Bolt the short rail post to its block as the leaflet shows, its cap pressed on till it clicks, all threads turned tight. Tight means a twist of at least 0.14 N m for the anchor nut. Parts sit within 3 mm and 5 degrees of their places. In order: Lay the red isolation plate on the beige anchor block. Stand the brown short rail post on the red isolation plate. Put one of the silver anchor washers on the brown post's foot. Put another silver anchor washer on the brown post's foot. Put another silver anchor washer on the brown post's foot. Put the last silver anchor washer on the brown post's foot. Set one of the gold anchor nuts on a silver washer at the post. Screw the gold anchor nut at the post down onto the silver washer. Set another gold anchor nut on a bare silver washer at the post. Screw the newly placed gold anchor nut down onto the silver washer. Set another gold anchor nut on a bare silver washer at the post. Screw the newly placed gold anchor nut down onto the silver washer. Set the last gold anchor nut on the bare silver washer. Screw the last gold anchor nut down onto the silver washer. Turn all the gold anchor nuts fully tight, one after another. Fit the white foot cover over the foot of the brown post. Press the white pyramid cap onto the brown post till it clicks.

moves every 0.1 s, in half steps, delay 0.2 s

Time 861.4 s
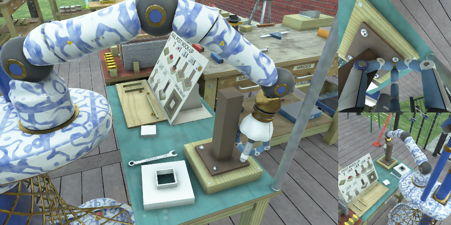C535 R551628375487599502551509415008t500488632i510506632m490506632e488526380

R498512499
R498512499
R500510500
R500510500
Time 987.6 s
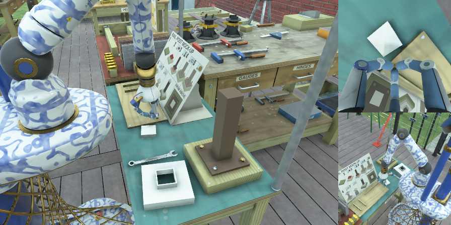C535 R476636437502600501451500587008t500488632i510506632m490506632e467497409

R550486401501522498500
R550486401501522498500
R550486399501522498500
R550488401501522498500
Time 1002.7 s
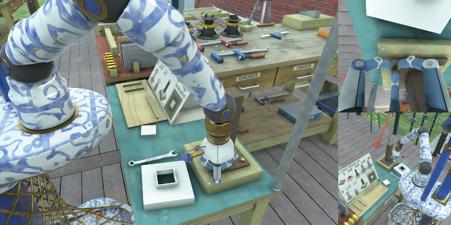C535 R529635365511599510516488598019t500483632i518506634m486509632e472511346

Ri493502498
Ri492501498
Ri492500498
hold
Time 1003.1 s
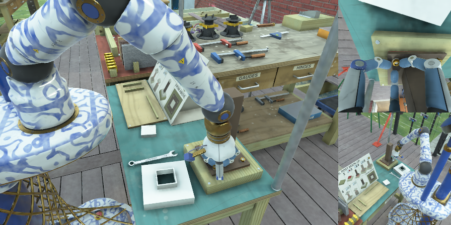C535 R532634368516598514514484598019t500483632i518509634m486508632e471511344

R499500504i495498497
R491500514497502501500
R483500520497504503500i498498499
R475500513495508509500i502499501
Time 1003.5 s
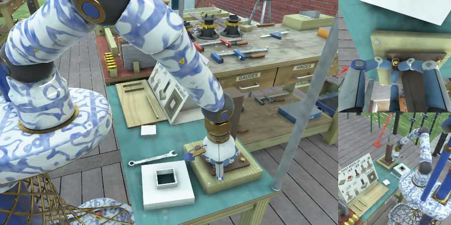C535 R532634368516598514514484598016t500483632i511510631m486508632e471511344

R470502503496508513500t500503499i503499501
R473502491494502511500i504500501
R486502479494498506500t500504499
R501502471
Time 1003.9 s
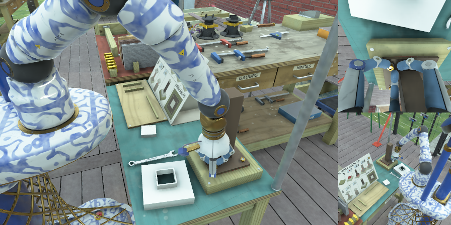C535 R527634370511599510519488597017t500482633i512508632m486508632e472509349

R513502473500498500500t500500501
R523500482503496497500t500499500m502495498
R526500498504496493500t500499500m502494498
R524498516508498490500i499500500
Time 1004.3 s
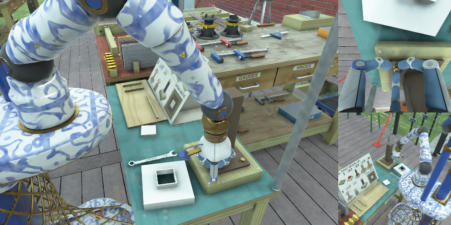C535 R528635365509599509517490598018t500484633i514508632m484511633e472509347

R516498527508498490500m500499500
R503498528503500492500i494501499
R490500524498504499500i493501498
R475502513496506507500i496501499
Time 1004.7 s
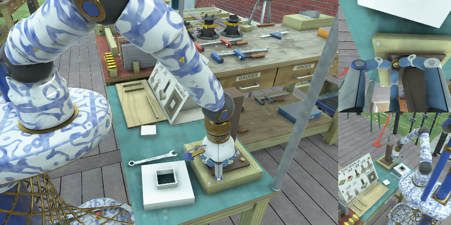C535 R531634368515598513515484598019t500484632i518508634m486507632e471511345

R468502502496506513500i499501500
R473502491496504511500t500504499
R488502479496500507500
R501502471497498503500i501500500
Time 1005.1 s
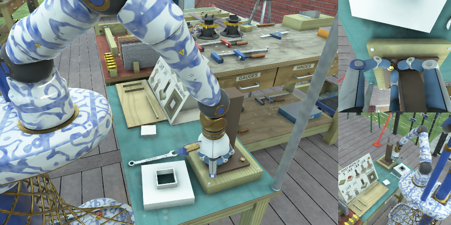C535 R526634370510599510519488598017t500482633i513509632m486508632e472509349

R513502473498496499500t500499500
R523500482501498496500t500499500m501495499
R526500498504498493500m501494498
R524498516508498490500i499500500m500498499
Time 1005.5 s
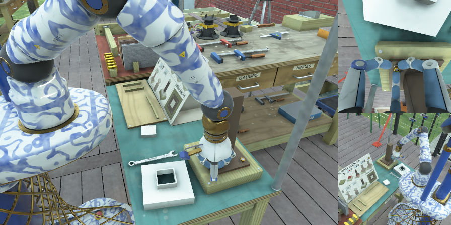C535 R528635365509599508517490598018t500484633i514508632m485511633e472509348

R516498527508498488500m500499500
R504498531504500493500i494501499
R490500524498504499500i493501498
R477502513496506507500i496501499
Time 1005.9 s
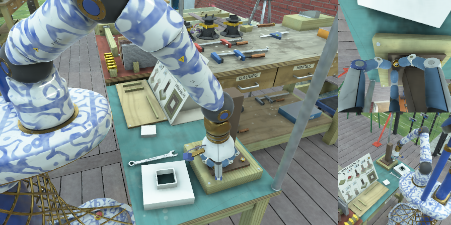C535 R531634368515598513515485598019t500483632i518508634m486508632e471511345

R468502502496506513500i499501500
R472504491496502511500t500504499
R486502479496500507500t500504499
R503500472497498503500
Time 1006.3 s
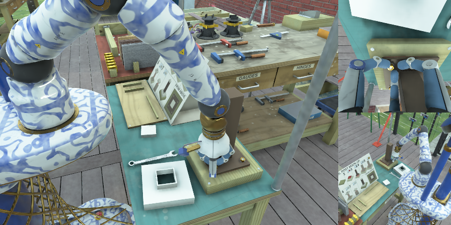C535 R526635369510599510519489598017t500483633i514508632m486508633e472508349

R513500473498498499500t500499500
R523500482501498496500t500499500m501495498
R526500498504498493500m501494498
R524498516508496490500m501498500
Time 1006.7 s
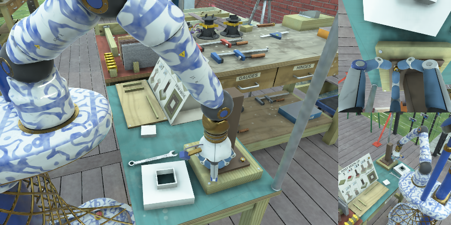C535 R528634365509599508517490598018t500484633i514508632m485510633e472509348

R518498527508498488500m500499500
R506500532i494503499m500501500
R491500527498504499500i492503498m500501500
R477502513495506509500i495502499
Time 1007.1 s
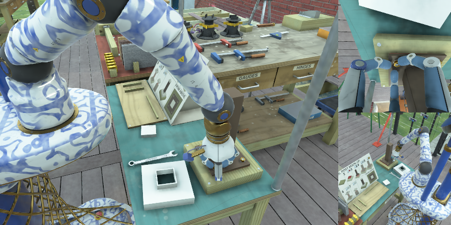C535 R531634368515598513515484598020t500483632i520505634m486507632e471511345

R468502502496506513500i498501500
R469504492496504511500t500504498i500501500
R484502480496500505500t500504499
R501500473497498503500t500502500i501500500
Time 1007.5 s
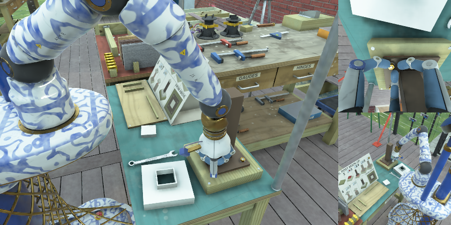C535 R527634369510599510519488598018t500482633i513508632m486508632e472509349

R513500473498498499500t500500501
R525500483501498496500t500499500m501495499
R528500499504498493500t500499500m501494499
R525498515508496490500
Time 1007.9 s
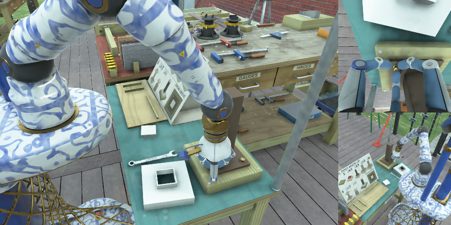C535 R528634365509599509517490598018t500484633i514508632m485511633e472509348

R517498525508498490500i496501499
R504500531504500493500i493503499m499500500
R491502527498504499500i491503498m500501500
R477500513496506507500i495502499
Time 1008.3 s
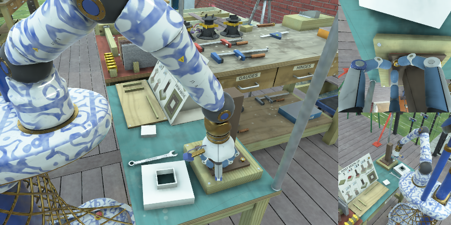C535 R531634368515598513515484598019t500483633i519506633m486508633e471511346

R465502503496506513500i499501500
R465504492494504513500t500504498
R484502480494500506500t500505498
R502500473497498503500t500502499
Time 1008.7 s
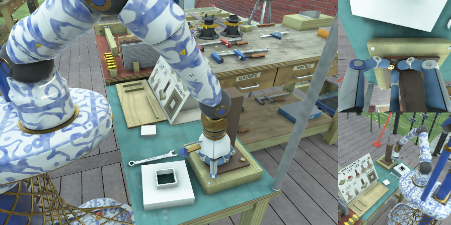C535 R527634369510599510519488598018t500481634i513508632m486509633e472509349

R513500473500498500500m501497499
R522500484503498497500t500499500m502495498
R528502499504496493500t500499501m502495499
R525498515508496490500m501498500
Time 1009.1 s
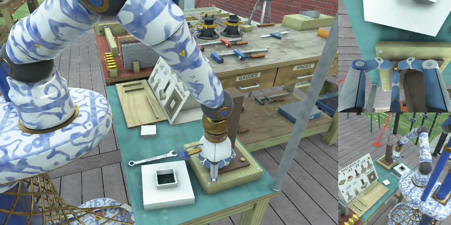C535 R528635365509599509517489598018t500484632i515508633m485509633e472510347

R518498523508498488500
R504500527503502492500i493500498m500501500
R490502524498504499500i492500498
R476500515497506508500i497500499
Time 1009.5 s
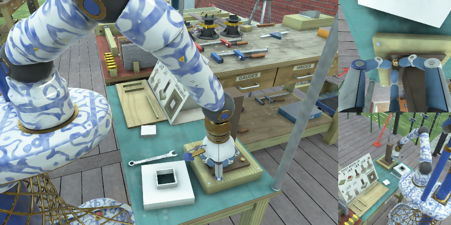C535 R531634368515598513515484598019t500483633i518509634m486508633e471511346

R467502504496506513500i499501500
R465504493494504513500t500505497i501500500
R484502480496500507500t500505497
R501500471497498503500
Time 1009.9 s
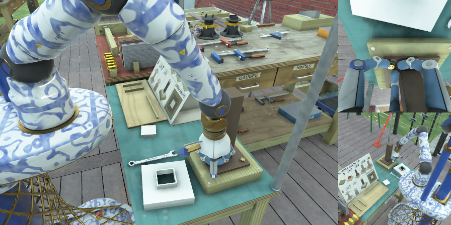C535 R526634369510599509519489598017t500482633i513508632m486508633e472508350

R513500473500496500500t500500501m500497499
R522500484501498496500t500499501m502495498
R528502499504498493500m502495499
R525498515508498490500m501498500
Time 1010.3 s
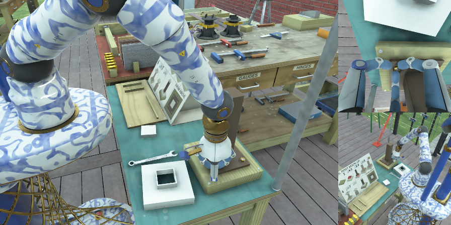C535 R528634365509599509517490598018t500484632i514508632m485510633e472509348

R519498519508498488500i495501499m500500501
R513500513i492500498m500501500
R508500507503500497500i491500498
Ri492499498
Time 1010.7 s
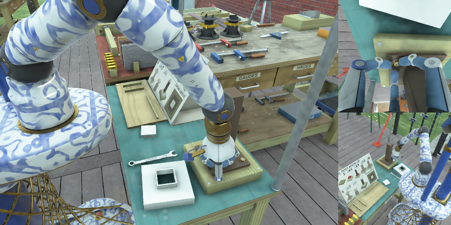C535 R531634367515598513515484598020t500484633i520508634m486508633e471511346

Ri494499498
R499500502i495499498
R492500512497502501500
R484500518495504503500i499498499
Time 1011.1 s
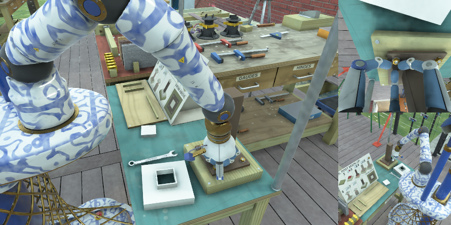C535 R532634368516598514515483598016t500484633i512509632m486508632e471511345

R474500515495506509500i502499500
R465502503496506513500i504500501
R459504491495504515500e497498501
R461504483494500513500t500503498e497502495
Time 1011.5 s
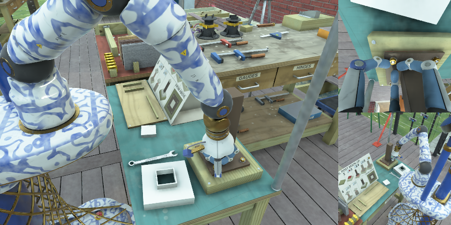C535 R531634369515598511517486598016t500482634i511508631m486508632e472509349

R494500475
R515502475499498502500
R522502484503498499500t500499500m502495499
R526502498504498495500
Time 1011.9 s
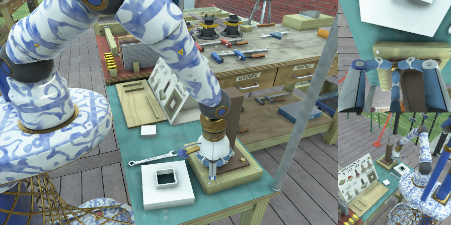C535 R527634366509599508517490598018t500484632i514508632m485512633e471509349

R525498515508498490500m500499500
R516498527508498488500
R504500531503500492500i492505499
R494500530498504499500i490509499
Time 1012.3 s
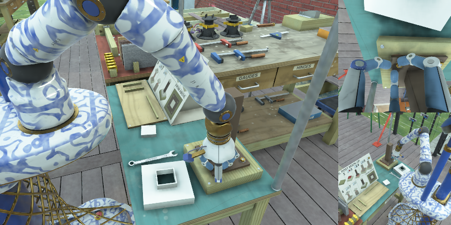C535 R530634366514598513515485598021t500483632i522500633m486508632e471511345

R480500521497508508500i491509499
R471502505496508511500t500504499i498502500
R473504491494502511500i501499501
R488502479496498507500t500505499
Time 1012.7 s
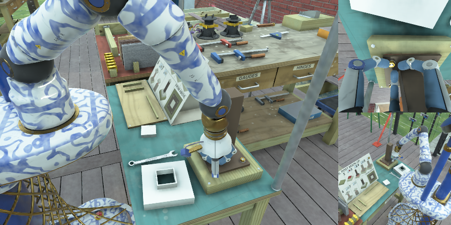C535 R527634370512599510519488597018t500481633i512510632m486508633e472508350

R503500472497498503500t500502499i501499500
R513500473498498499500t500499500
R525500481501498496500t500499500
R529500495504498493500m498491499
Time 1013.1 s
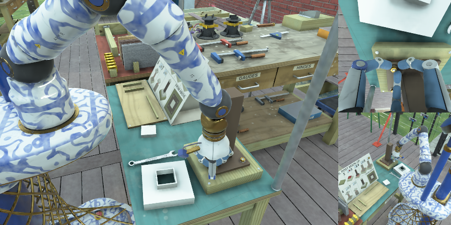C535 R526634367508599508518490598019t500485632i514508633m488516633e472509349

R525498515508496490500
R517498525508498488500m501500500
R504500527i492500498m500501500
R487502521498504499500i493499498
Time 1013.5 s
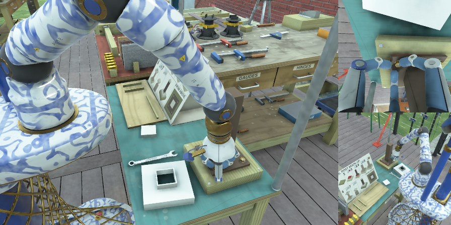C535 R531634367513598512515486598020t500484632i520509634m485507632e472511346

R475500513496506507500i498499499
R465502503496506513500i501500500
R461504491496504513500
R466504480494502511500t500504498
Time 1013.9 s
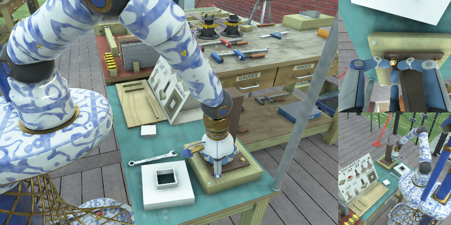C535 R530634369514598511517487598018t500480634i513508632m485508632e472509349

R498500474497498503500
R515502473t500501500m503497499
R522502484501498498500t500499500
R527500501504498493500m502496499
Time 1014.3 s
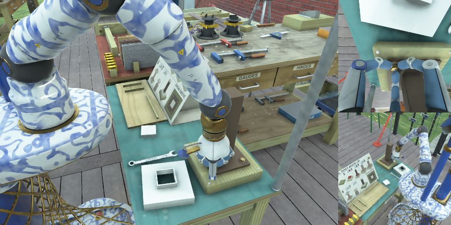C535 R527634366509599509517490598019t500484632i514509633m484512633e472509349

R524498516508496488500i499500500m501499499
R517498525508498488500i496501499
R504500531i492505499m500501500
R496502526496502501500i490509500
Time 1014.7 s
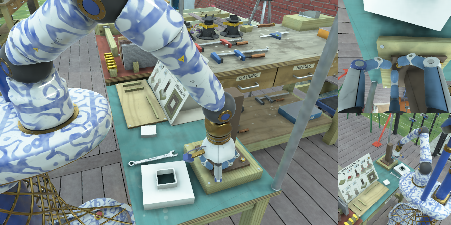C535 R530634366513598512515486598020t500483632i522502633m486507632e471511346

R490500505484504510500i490509500
R485500489480504515500i498502500
R490498491t500502499i501499500
Rt500501500i502499500
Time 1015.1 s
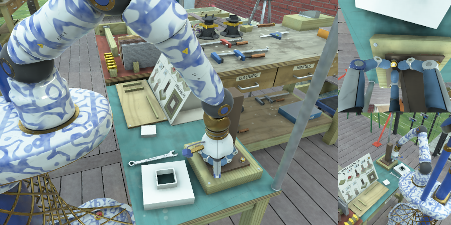C535 R529634368511599507516492598017t500482633i512510632m486508632e473509351

R501500498497500501500
Ri501500500
hold
hold
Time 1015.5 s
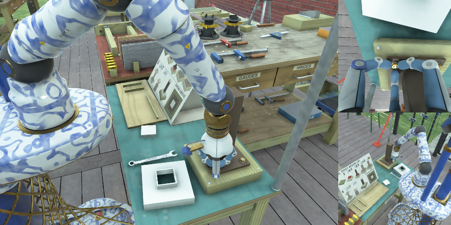C535 R529634367508600503517496598016t500484632i514509632m486508632e474508354

R498500499503508499500t500499500i501500500m498501500
R497500501504514495500t500498500
hold
hold
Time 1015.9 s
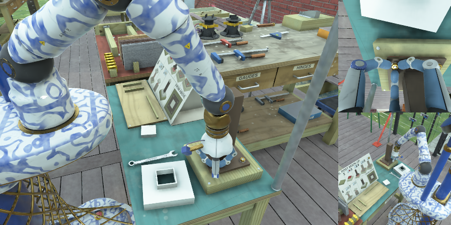C535 R529634367509600503521495598018t500483633i514508632m485509632e474508354

hold
hold
hold
R500500500504486501500t500505500i496498500m504498500
R500500500508474501500
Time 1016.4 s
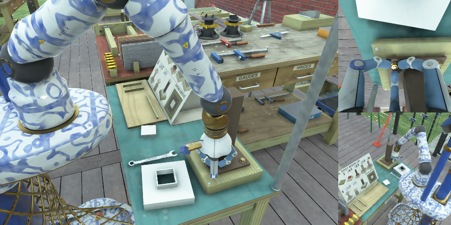C535 R528634368511599504523494597020t500482633i515509633m484509632e474507355

R501500498508480501500t500505500i496498500m504498500
R500500500504492501500t500504500i496497500m504497500
Rt500504500i500499500m504497500
Rt500499500i501500500m504497500
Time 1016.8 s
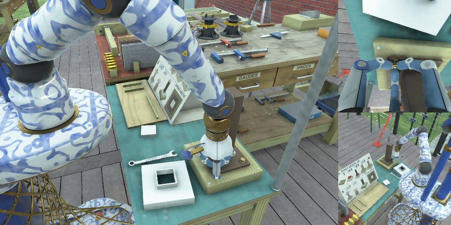C535 R528634368509599509510490599010t500487633i511506633m489507632e472510349

Rt500503498i495497497m503498498
Rt500504497i493496496m504498497
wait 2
R500502500500506500500i495497497
R500502500502512501500
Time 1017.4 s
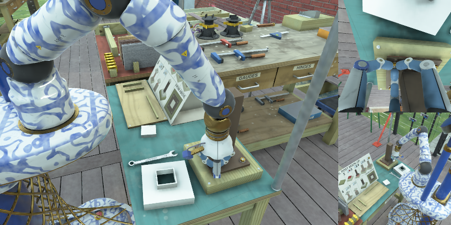C535 R528634368509599509510490599008t500488633i511506633m491506632e472510349

R500500500502514501500
R500500500502514501500
R500502500502514501500
R500502500504514501500i493496496m504496496
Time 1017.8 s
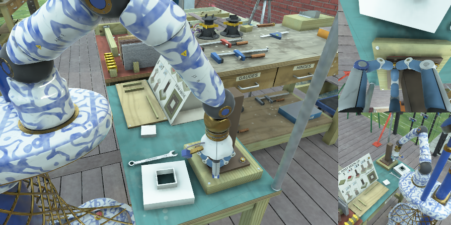C535 R528634368509599509517489598008t500488633i511506633m491506632e472509349

R500500500504514499500t500505497i492496495m505495495
R500500500503514499500
R500502500502514501500t500506496i491496494m507494494
R500502500502514501500t500507496i490495493
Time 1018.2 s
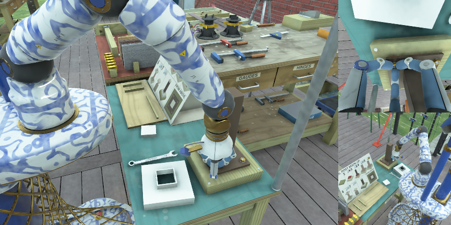C535 R528634368511599511528487595008t500488633i511505633m491507633e472509349

R500500500502512501500t500508495i489495492m508493493
R500500500502508501500
R502502501502506501500t500509494i487495491m509492491
R501502503502506501500
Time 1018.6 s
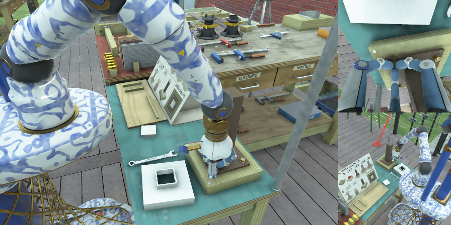C535 R528634367511599511535486592009t500487633i512505633m491507633e472509350

Ri485494489m510490490
R499500502500506500500t500510493m511490490
R500500500502508501500t500511493i484494488m511489489
R500500500502510501500
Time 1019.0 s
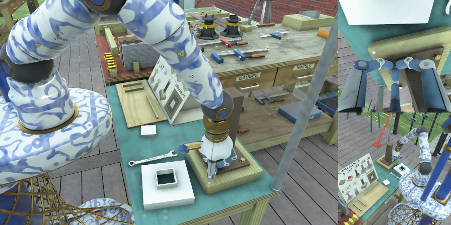C535 R528634367511599511539485591009t500487633i512505633m491507633e472509350

R502500501502512501500t500512492i482493487m512488487
R500500500500496500500
Rt500513491i481493485m514487486
hold
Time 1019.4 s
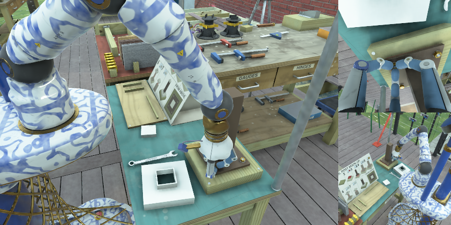C535 R528634367511599512544485588009t500487633i512505633m491507633e472508350

Rt500514490i480492484m515487484
hold
Rt500507495i489496492m509493492
Rt500499500i499500500m501500500
Ri501500500m499500500
Rt500498500i502501500m498501500
Rt500497500i502502500m497502500
Rt500497500i503502500m497502500
Rt500496500i504503500m496502500
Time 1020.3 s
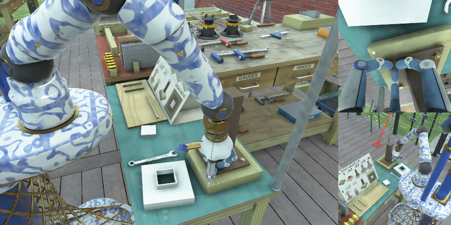C535 R528634367511599512541485590010t500486633i512505633m490507633e472509349

Ri502502500
Ri501502500
Ri500501499
R500494500
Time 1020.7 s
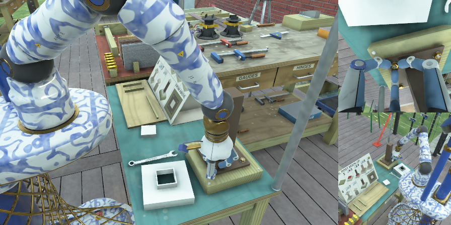C535 R528634367511599512541485590020t500482633i516508633m485509633e472509349

R500486500
R494478498500502500500t500501500
R489472494500506500500
R473472499501524498500
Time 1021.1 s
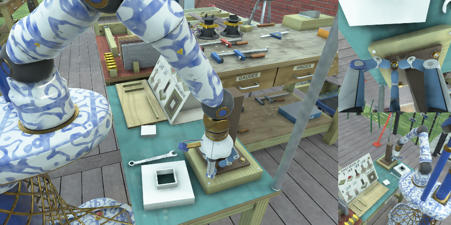C535 R528632368511599512541485590020t500481633i516509633m485509633e471508349

R451482513503550499500
R443492534506572502500
R450498549508582503500
R466502565506584502500
